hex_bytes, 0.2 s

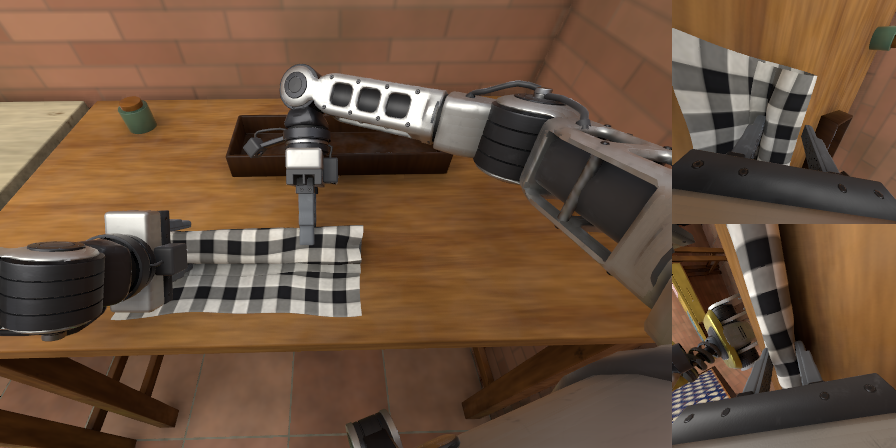R -42 376 288, 0 70 -72, 0 72 70, 31. L -225 376 268, 0 72 70, 0 -70 72, 52. Base. Head -19 50. Camera 414, 0 77 64, 100 0 0

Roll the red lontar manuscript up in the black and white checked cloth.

800800800800800800CF18008067F380980180876F800800800800800
